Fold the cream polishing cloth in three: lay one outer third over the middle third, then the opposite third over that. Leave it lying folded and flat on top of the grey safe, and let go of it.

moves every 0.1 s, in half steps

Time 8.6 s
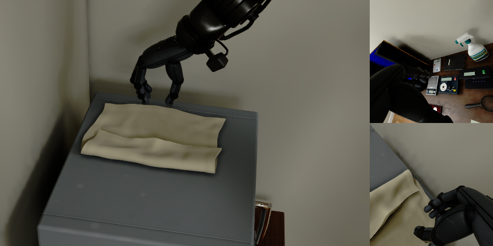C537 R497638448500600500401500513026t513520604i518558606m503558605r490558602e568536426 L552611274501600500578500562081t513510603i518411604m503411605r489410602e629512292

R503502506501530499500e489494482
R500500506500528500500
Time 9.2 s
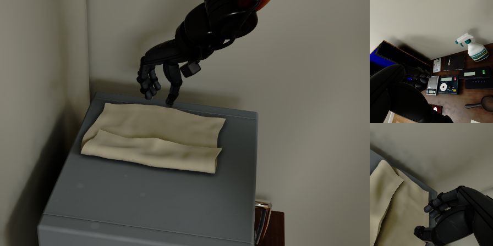C537 R498639450501600499414501552026t513520604i518558606m503558605r490558602e558534410 L552611274501600500578500562081t513510603i518411604m503411605r489410602e629512292

R499496516501568501500
R501496517503572500500
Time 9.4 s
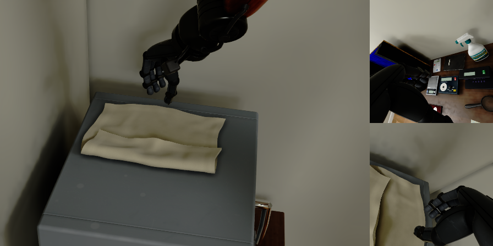C537 R498639452500600499435501576026t513520604i518558606m503558605r490558602e553536401 L552611274501600500578500562081t513510603i518411604m503411605r489410602e629512292

R499498516503572500500e469526445
R501498517503570500500e481524480
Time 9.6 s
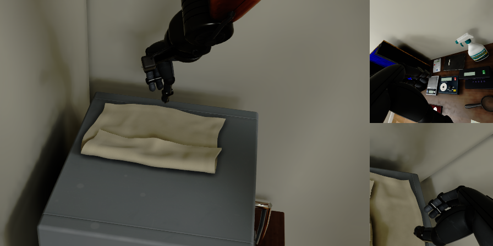C537 R498639454500600499458501591026t513520604i518558606m503558605r490558602e550539395 L552611274501600500578500562081t513510603i518411604m503411605r489410602e629512292

R501500520503568500500e489522506
R502502518503562500500e494522519
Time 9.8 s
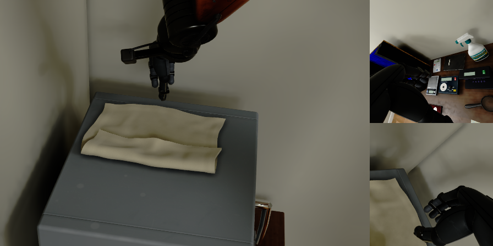C537 R498639455500600499476501597026t513520604i518558606m503558605r490558602e548541395 L552611274501600500578500562081t513510603i518411604m503411605r489410602e629512292

R502500518503556500500e496524529
R502498515500548500500e496524529
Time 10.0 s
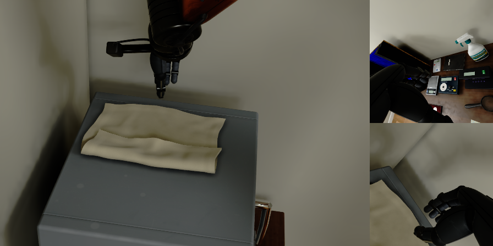C537 R498639458500600500502500600026t513520604i518558606m503558605r490558602e548544398 L552611274501600500578500562081t513510603i518411604m503411605r489410602e629512292

R502498507500528500500e498514517
R501500501
